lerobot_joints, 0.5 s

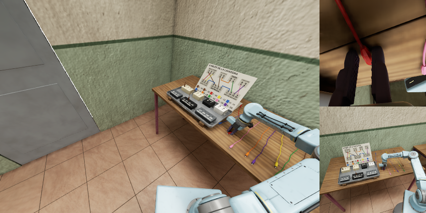R joints 75 70 76 93 155 -95 105, 493 -273 14, -11 26 -96, -91 -40 0, 18. Torso joints 463. Base. Camera 25 190 620, 76 5 -65, 6 -100 0
{"j1.pos": 74.9, "j2.pos": 70.1, "j3.pos": 76.4, "j4.pos": 93.2, "j5.pos": 154.5, "j6.pos": -94.9, "j7.pos": 104.7, "grip.pos": 24, "t1.pos": 462.9, "forward.pos": 0.0, "left.pos": 0.0, "turn_left.pos": 0.0}

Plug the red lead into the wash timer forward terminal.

{"j1.pos": 74.5, "j2.pos": 70.0, "j3.pos": 76.4, "j4.pos": 93.0, "j5.pos": 154.6, "j6.pos": -94.8, "j7.pos": 104.8, "grip.pos": 0, "t1.pos": 461.7, "forward.pos": 0.0, "left.pos": 0.0, "turn_left.pos": 0.0}
